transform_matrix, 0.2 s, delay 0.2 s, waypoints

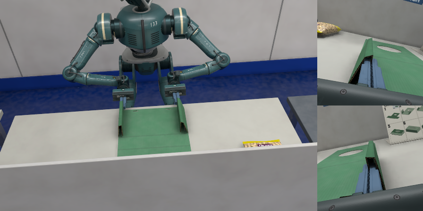R 501 -132 52, 100 0 0, 0 -100 3, 2. L 504 144 57, 100 0 1, 0 -100 -2, 2. Base. Camera 1738 3 1123, -75 3 -66, 7 100 -4
right matrix: 0.002 -0.003 1.000 0.501 0.033 -0.999 -0.003 -0.132 0.999 0.033 -0.002 0.052; gripper: 0.002
left matrix: -0.008 0.001 1.000 0.504 -0.017 -1.000 0.001 0.144 1.000 -0.017 0.009 0.057; gripper: 0.002
base: 0.000 0.000 0.000

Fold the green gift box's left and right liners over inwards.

right matrix: 0.003 0.000 1.000 0.501 -0.294 -0.956 0.001 -0.137 0.956 -0.294 -0.003 0.058; gripper: 0.048
left matrix: 0.002 0.003 1.000 0.507 0.296 -0.955 0.003 0.155 0.955 0.296 -0.003 0.059; gripper: 0.044
